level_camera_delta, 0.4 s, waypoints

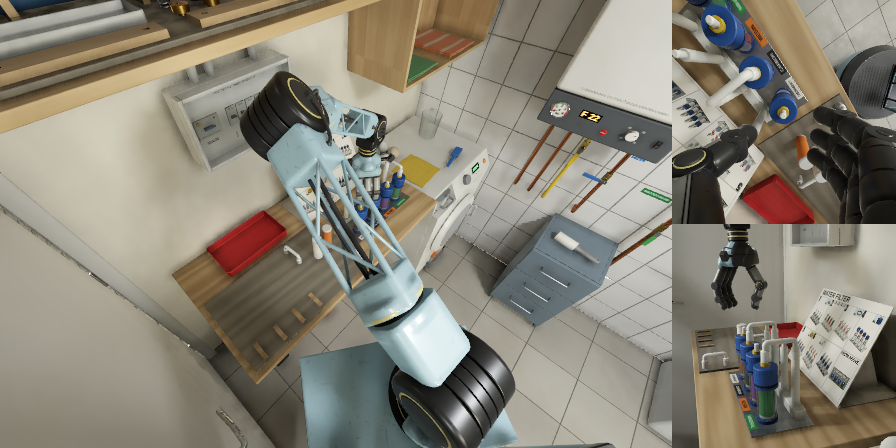R 105 785 791, 0 100 0, 14 0 -99, 65, tips 0 -45 176, 30 43 178, 0 43 178, -30 43 178. Camera 1044, 0 78 62, 100 0 0

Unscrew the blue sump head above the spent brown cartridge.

R497607500499499500501t500500500i500501500m500501500r500499500
